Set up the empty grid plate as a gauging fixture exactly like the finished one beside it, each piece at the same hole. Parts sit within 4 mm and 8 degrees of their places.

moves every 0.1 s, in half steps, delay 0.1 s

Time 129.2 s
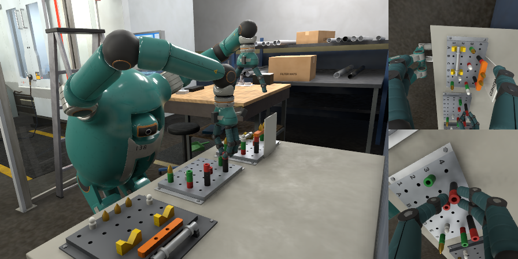C515 R519571459500600500553500415015t500483645i512515646m488515647e454492428 L553535545500600500581500441126t500575645i512426647m488426647e533499614

Rm500503500
hold
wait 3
R498484499
R496468494500498500500
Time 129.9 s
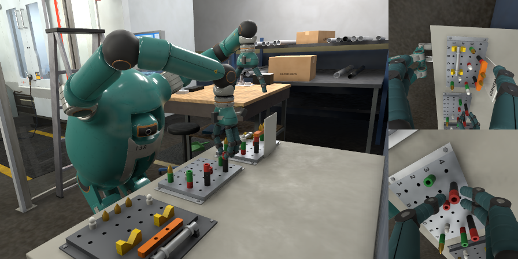C515 R519571459500600500553500415022t500480645i512519647m488519647e454492428 L553535545500600500581500441126t500575645i512426647m488426647e533499614

R486464472500494500500
R473468447500492500500e458486471
R461476424500490500500e444486462
R455486413500490500500
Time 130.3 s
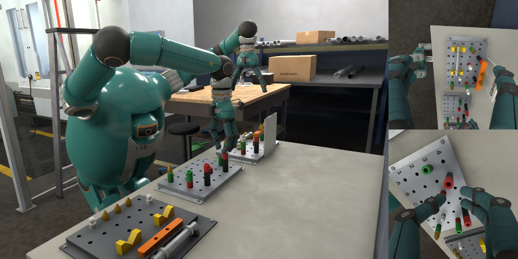C515 R515564453500600500556500417022t500480645i512519647m488519647e449489424 L553535545500600500581500441126t500575645i512426647m488426647e533498614

R454496410499488502500
R454498410499488502500
R453502409500488500500
R452504411500488500500e440510467
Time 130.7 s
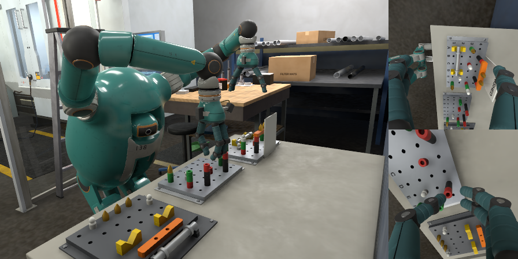C515 R505563433500600500563500423022t500480645i512519647m488519647e435491414 L553535545500600500581500441126t500575645i512426647m488426647e533499614

R452508411499488502500e446510474
R454510410499488502500e448516475
R454514410499488502500e451520476
R456514411500490500500e454520480
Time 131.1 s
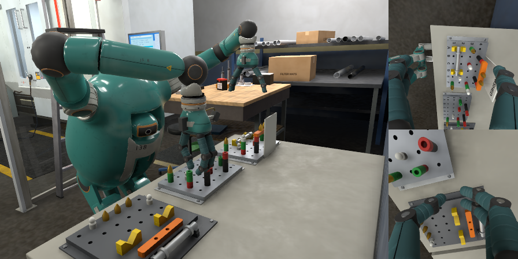C515 R495564413500600500570500429022t500480645i512519647m488519647e422494408 L553535545500600500581500441126t500575645i512426647m488426647e533498614

R454520412500490500500e460522482
R454524412499488502500e461522485
R456530415499488502500e469524486
R459538419500488500500e474522489
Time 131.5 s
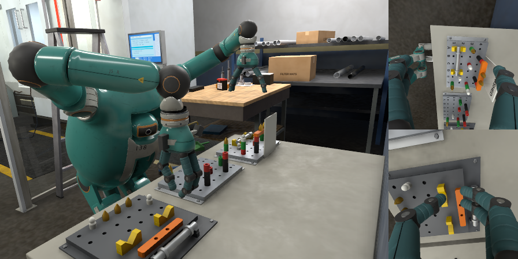C515 R483569391500600500577500436022t500480645i512519647m488519647e410500403 L553535545500600500581500441126t500575645i512426647m488426647e532498614

R467544435500490500500
R476546455498492499500
R488538477
R497524492500498500500
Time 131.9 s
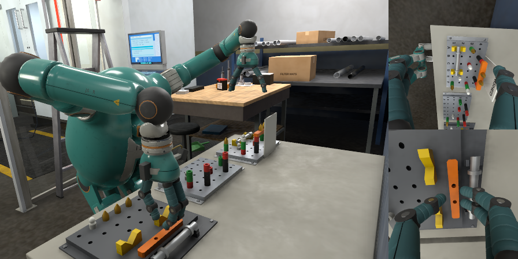C515 R477578379500600500581500441022t500480645i512519647m488519647e408504401 L553535545500600500581500441126t500575645i512426647m488426647e533498614

R500510500
hold
hold
hold
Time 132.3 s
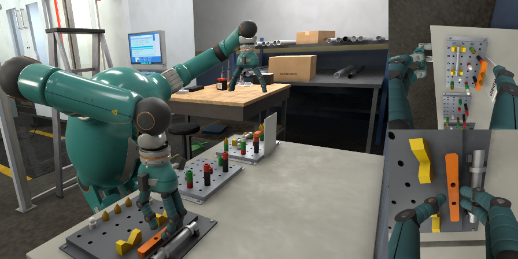C515 R477581379500600500581500442022t500480645i512519647m488519647e408505401 L553535545500600500581500441126t500575645i512426647m488426647e533498614

R502510501
R502516501
R503514499
R500508500
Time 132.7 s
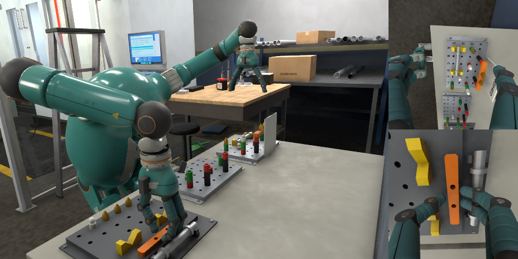C515 R477583379500600500581500442022t500480645i512519647m488519647e408506401 L553535545500600500581500441126t500575645i512426647m488426647e533498614

R500504500
R500504500
Rt500504500i500496500m500495499
Rt500505500i500496500m500494500
Rt500505500i500496500
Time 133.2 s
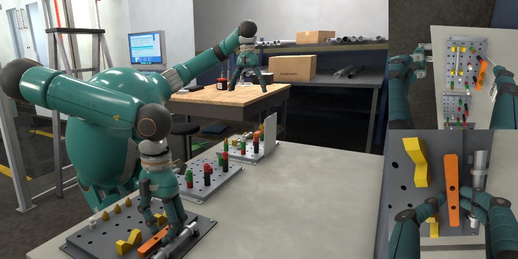C515 R477584379500600500581500442020t500480645i512518646m488518647e409506401 L553535545500600500581500441126t500575645i512426647m488426647e533498614

Rt500499500i500495500m500499500
Rt500502499i500499500m500498499
Rt500506498i500497499m500495498
Rt500510497i500496498m500493498
Rt500510496i500495497m500493497
Ri500494498
